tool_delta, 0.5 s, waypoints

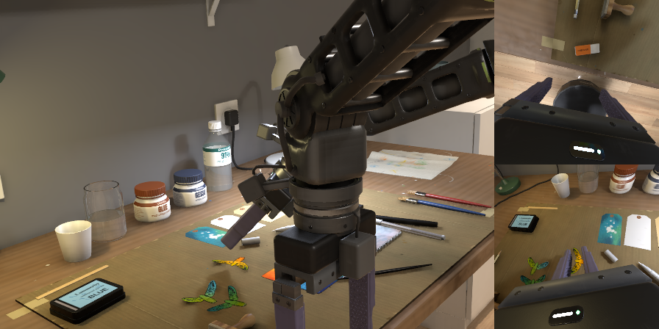R -47 382 923, -67 72 18, 27 1 96, 24. L 65 357 535, 0 100 0, 67 0 74, 110. Camera 1176, -2 27 96, 100 6 0

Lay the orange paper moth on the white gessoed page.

R502499502519504481500 L500500500500500500500
